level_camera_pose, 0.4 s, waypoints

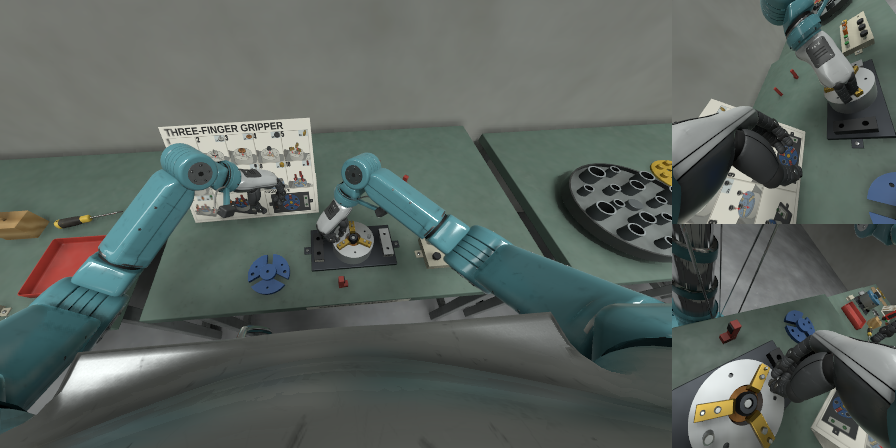R 4 560 310, 19 98 8, -89 20 -41, 2, tips 15 38 124, 24 54 125, 7 55 126. L -173 477 358, 0 100 0, -71 0 -70, 30, tips 15 -24 124, 24 -69 126, 6 -69 126. Base. Camera 650, 0 85 53, 100 0 0
R501640328519598508411520459002t500500500i500500500m500500500 L457619339500600500429500430030t500500500i500500500m500500500 B500500500

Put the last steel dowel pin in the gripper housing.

R500641327518598508411520459000t499504499i499498500m499497498
